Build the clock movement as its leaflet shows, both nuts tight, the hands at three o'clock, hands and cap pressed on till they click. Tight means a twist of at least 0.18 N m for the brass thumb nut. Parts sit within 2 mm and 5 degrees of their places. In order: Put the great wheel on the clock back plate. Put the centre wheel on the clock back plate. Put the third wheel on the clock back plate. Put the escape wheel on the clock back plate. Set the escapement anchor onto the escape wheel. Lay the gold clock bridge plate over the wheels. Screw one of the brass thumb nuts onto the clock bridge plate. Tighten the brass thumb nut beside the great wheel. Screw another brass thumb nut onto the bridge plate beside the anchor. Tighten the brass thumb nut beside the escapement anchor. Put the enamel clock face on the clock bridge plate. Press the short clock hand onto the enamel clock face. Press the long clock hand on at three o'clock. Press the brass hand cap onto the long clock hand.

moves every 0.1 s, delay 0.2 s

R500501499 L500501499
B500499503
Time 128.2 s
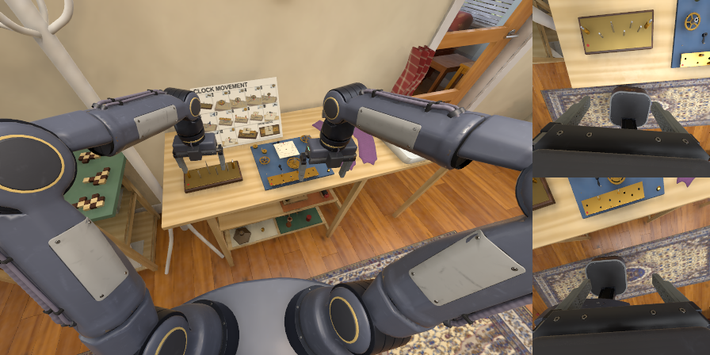C551 R537613341500600500599500511110e571535273 L447623356500600500599500511110e426541285

B502498513
B504495525
B506492538
B507490550
B508489560
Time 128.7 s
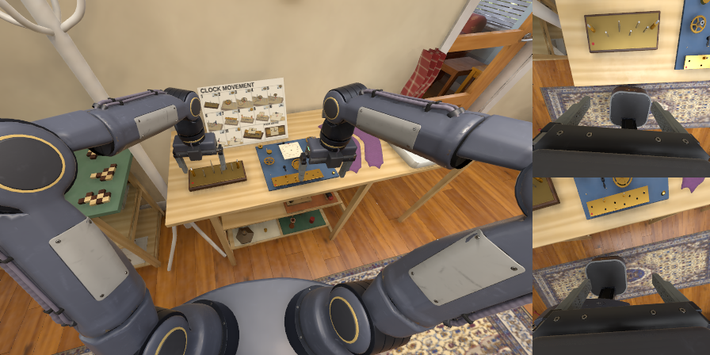C551 R537613341500600500599500511110e571535272 L447623357500600500599500511110e427541286

B510488566
B511486573
B512485577
B512485580
B512485579
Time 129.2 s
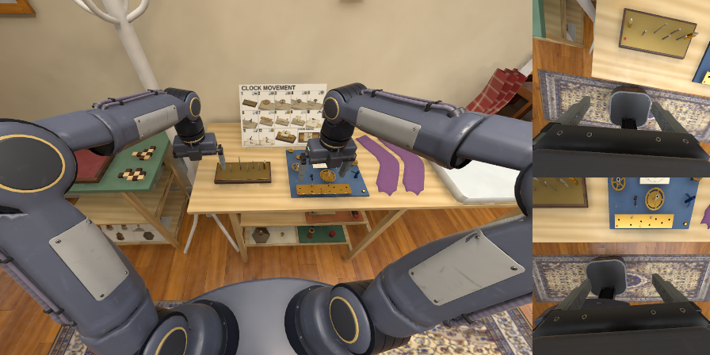C551 R537613341500600500599500511110e571535274 L447623356500600500599500511110e426541285

B511486575
B510486571
B509488565
B508489556
B507492543
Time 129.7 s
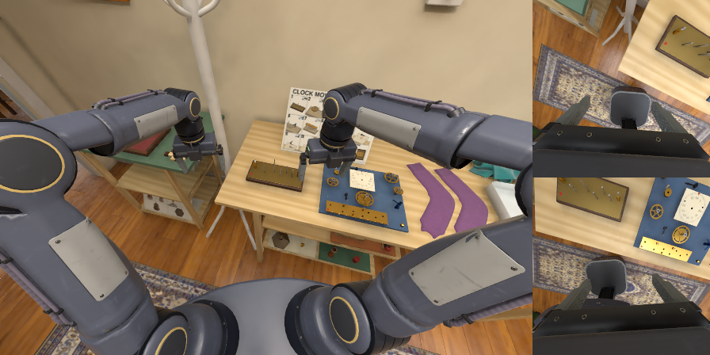C551 R537613341500600500599500511110e571535273 L447623356500600500599500511110e426541285

B505493534
B503496519
hold
hold
hold
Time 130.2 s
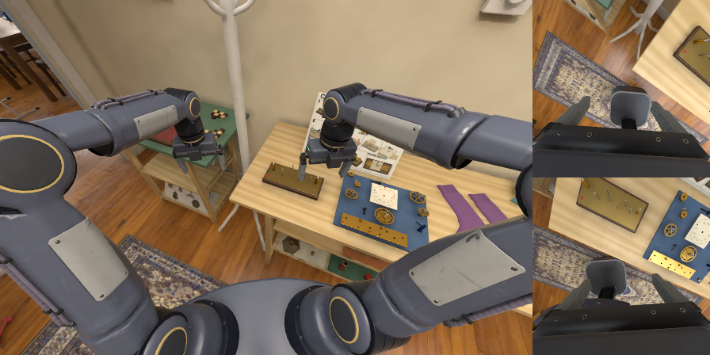C551 R537614341500600500599500511110e571535273 L447623356500600500599500511110e426541284

hold
hold
hold
R506504499
R516509499500500500460
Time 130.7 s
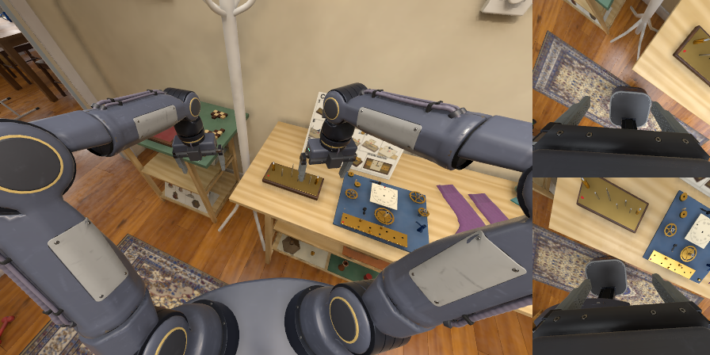C551 R537613341500600500599500511110e571535273 L447623356500600500599500511110e426541284

R529517499500500500460
R541523500500501500460
R548527500
R550527500501500499460
R550527500501500499460
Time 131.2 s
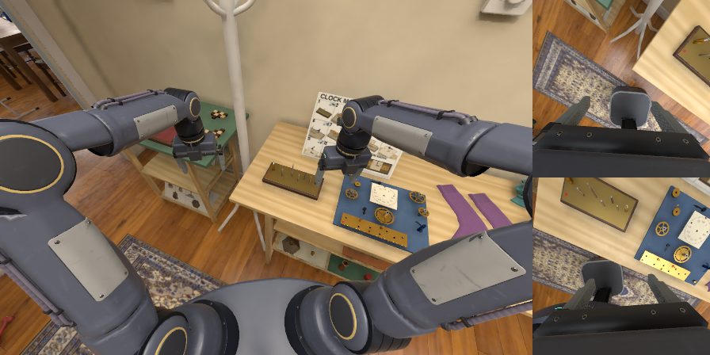C551 R554623341499600499599501510080e573535271 L447623356500600500599500511110e426541284

R551527500501501499462
R551527500
R551527500
R551527500
R550528500500501500500
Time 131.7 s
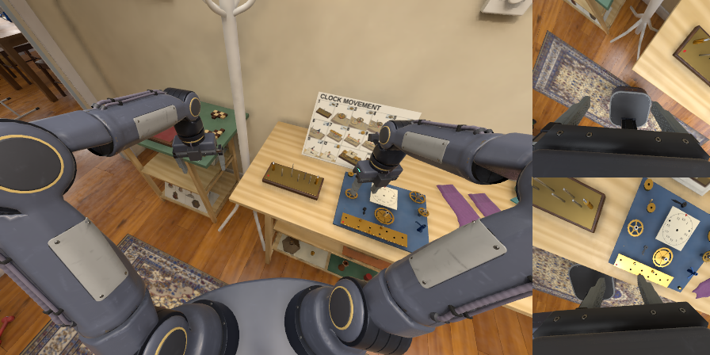C551 R581637342500600500600500510043e575537275 L447623356500600500599500511110e426541284

R550530500
R546531500
R541536500
R534539500
R521533500
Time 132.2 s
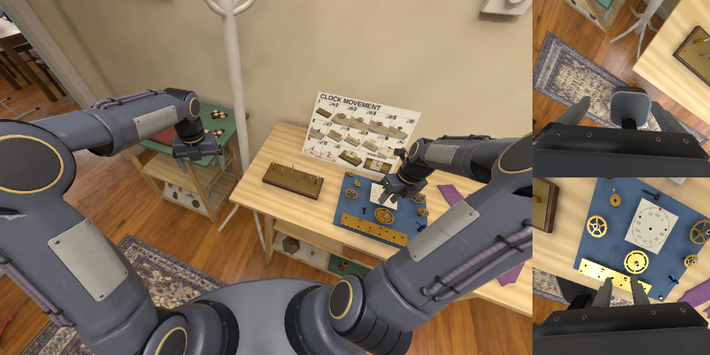C551 R606653342499600500600501509032e583544287 L447623356500600500599500511110e425541284

R510522499
R503511499
R501504499
hold
hold
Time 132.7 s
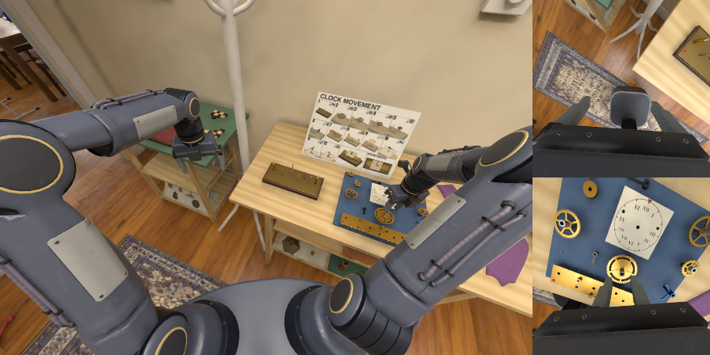C551 R612664342500600500600500509032e587550293 L447623356500600500599500511110e425541284

hold
hold
hold
R498500498
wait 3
R499507500
R500514501
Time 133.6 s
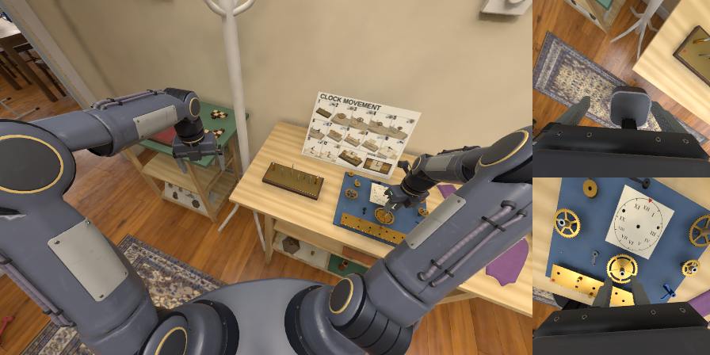C551 R612664342500600500600500509032e587550292 L447623356500600500599500511110e425541284

R500522501
R500524500
R500519500
R500512499
hold
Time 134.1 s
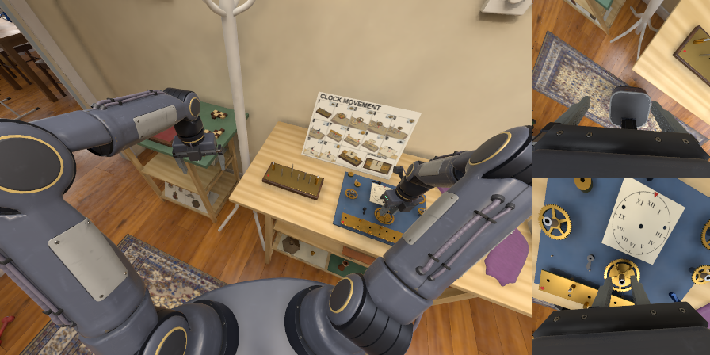C551 R612673343500600500600500509032e589555298 L447623356500600500599500511110e425541284

R499502499
hold
hold
R499500499500500500468
hold
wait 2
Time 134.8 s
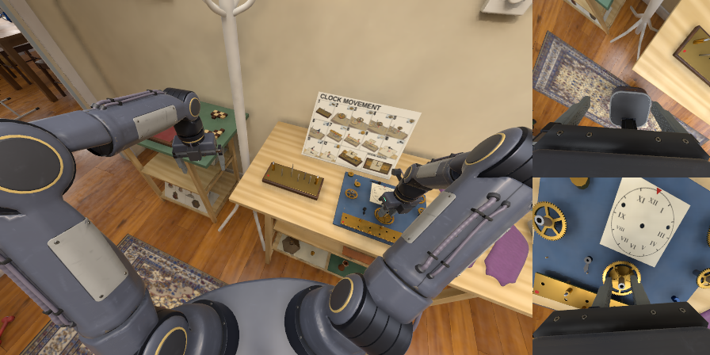C551 R612675343500600500600500509032e590556298 L447623356500600500599500511110e425541284

hold
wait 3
R499493499
R499484499
R499469500
R497457501
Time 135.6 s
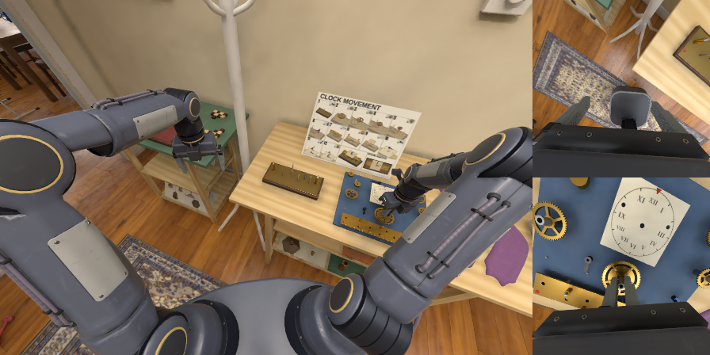C551 R612674343500600500600500509011e589555298 L447623356500600500599500511110e425541284

R490450505
R481453509500501500500
R470459515
R462468518
R455479521
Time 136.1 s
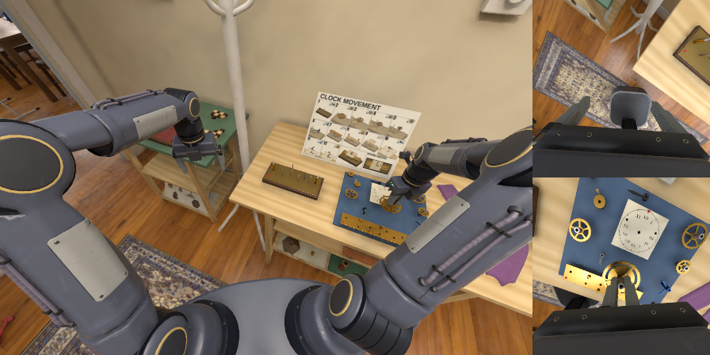C551 R607651346500600500600500508011e582544288 L447623356500600500599500511110e425541284

R451489522500501500500
R450496523
R450499523
R449500524500501500500
R449500524
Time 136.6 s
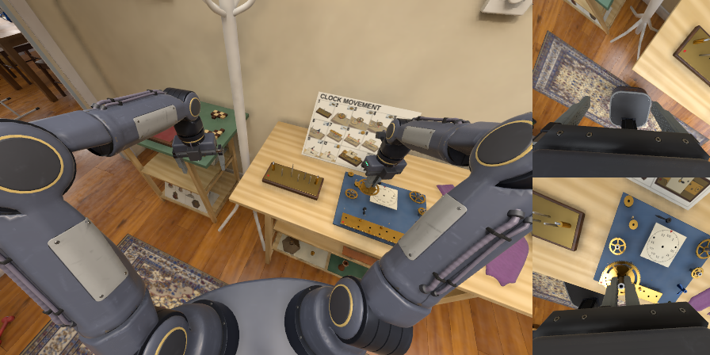C551 R583643358500600500600500507011e575543292 L447623356500600500599500511110e425541284

R448499525
R450498524501501500500
R452499524
R452501524
R450502524
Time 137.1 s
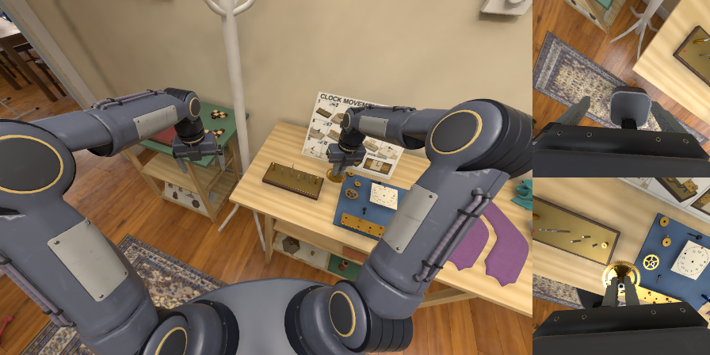C551 R557642371500600500600500505011e566547304 L447623356500600500599500511110e426541284

R450501523500501500500
R451501522
R450501523e475519525
R452501523501501500500
R456501522
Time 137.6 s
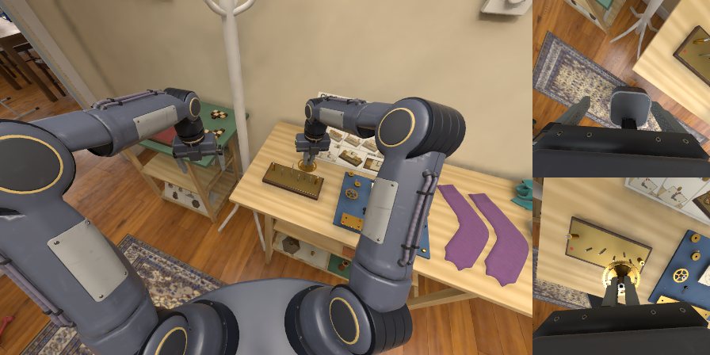C551 R534643382500600499600500504011e555552314 L447623356500600500599500511110e426541284

R467505515
R479508508
R491509503
R497507501
hold
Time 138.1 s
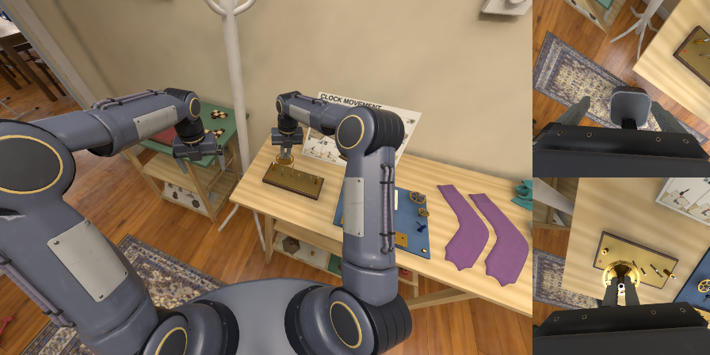C551 R515646392501600500600499503011e544562324 L447623356500600500599500511110e426541284

hold
R499500498
hold
hold
hold
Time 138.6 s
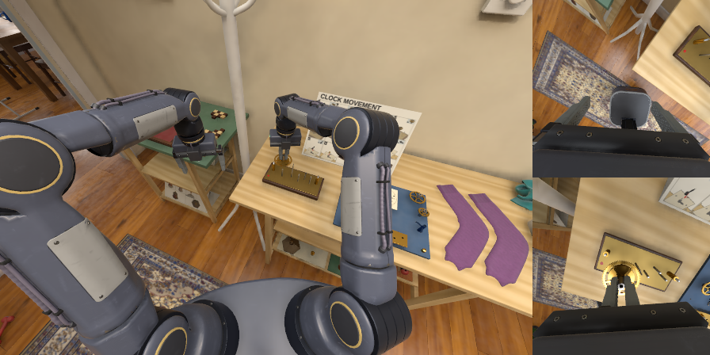C551 R514647392500600500600500503011e543562324 L447623356500600500599500511110e426541284

hold
hold
R501500498
hold
hold
R499500499
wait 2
R500501499
R500503499
R500509499
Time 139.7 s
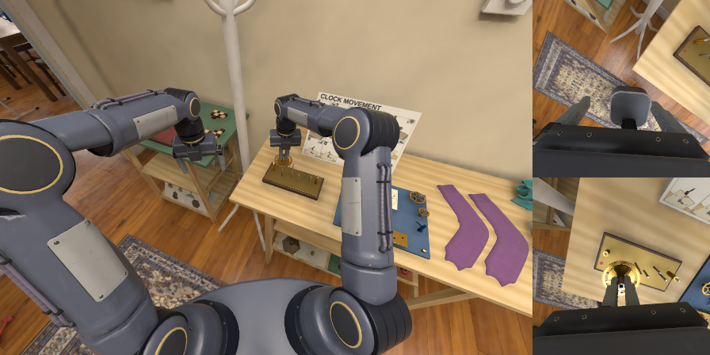C551 R515647392500600500600500503011e543562324 L447623356500600500599500511110e426541284

R500515499
R500519499
R500518498
R499514499
R499509499
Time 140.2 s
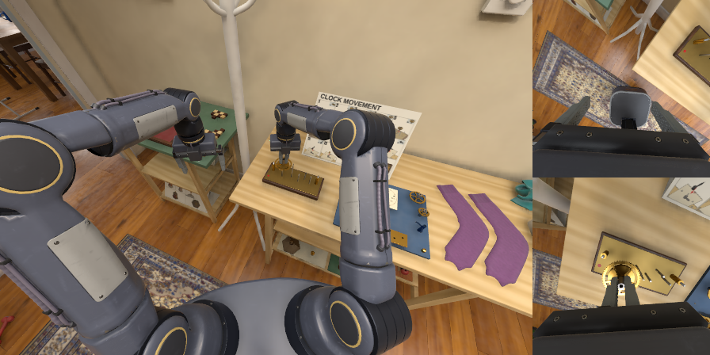C551 R515655392500600500600500503011e543565326 L447623356500600500599500511110e426541284

R499504499
hold
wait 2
R499500499
R499501499500500501500
R499502499
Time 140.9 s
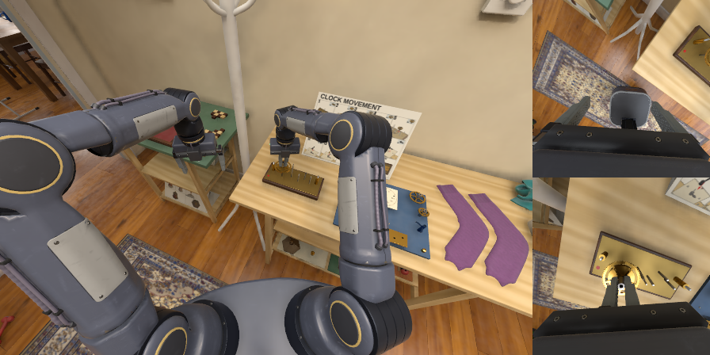C551 R515657392500600500600500503011e543566327 L447623356500600500599500511110e426541284

R499503499
R499503499
R500503499
R500504499
R500506499
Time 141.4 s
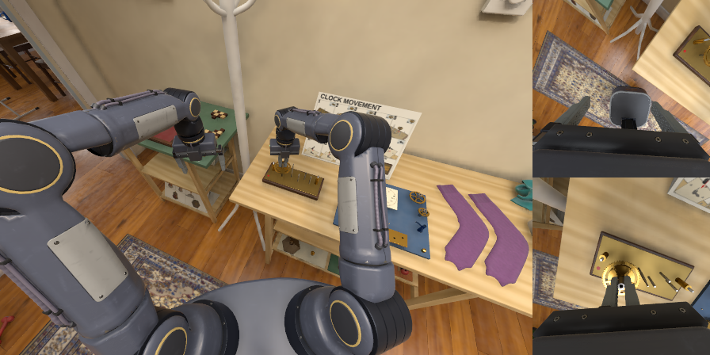C551 R514659392499600500600501503011e543566327 L447623356500600500599500511110e426541284

R500500499
hold
hold
hold
hold
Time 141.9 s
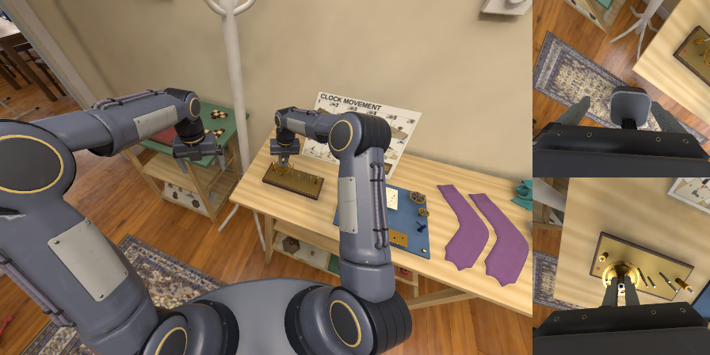C551 R515659392500600500600500503011e543566327 L447623356500600500599500511110e426541284

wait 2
R500501498
hold
R500501499
hold
R499500500
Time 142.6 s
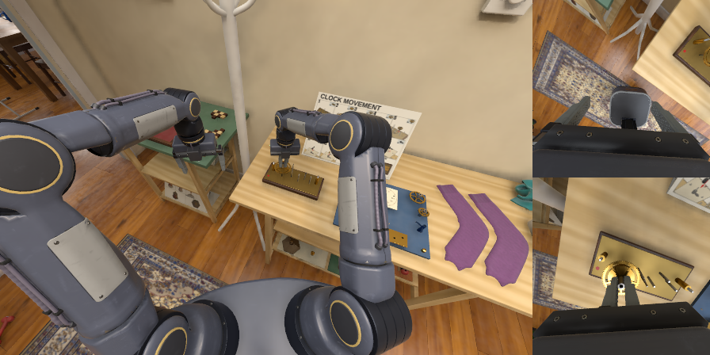C551 R515659392500600500600500503011e543566327 L447623356500600500599500511110e426541284

R498500499
hold
R499500498
R499501498
hold
R499500498
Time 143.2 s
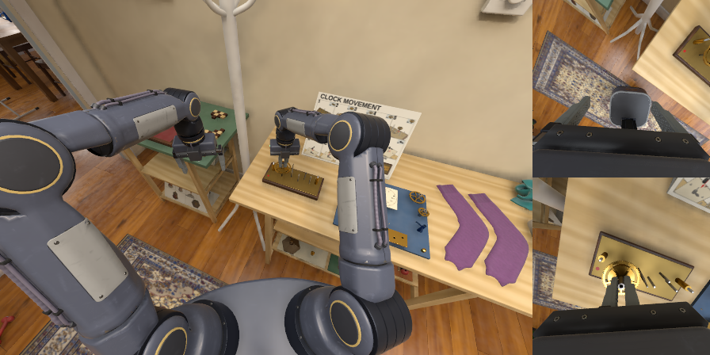C551 R515659392500600500600500503011e543566327 L447623356500600500599500511110e426541284

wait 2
R499500498
hold
R499502499
R499505499
R500506499
R500506499
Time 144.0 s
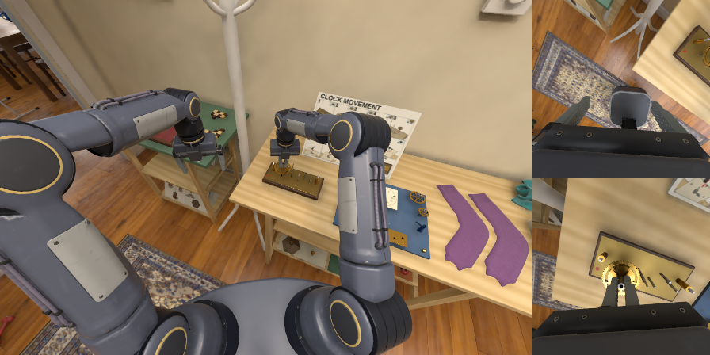C551 R515660392500600500600500503011e543567327 L447623356500600500599500511110e426541284

R500506499
R500506498
R500506498
R500505498
R500505498
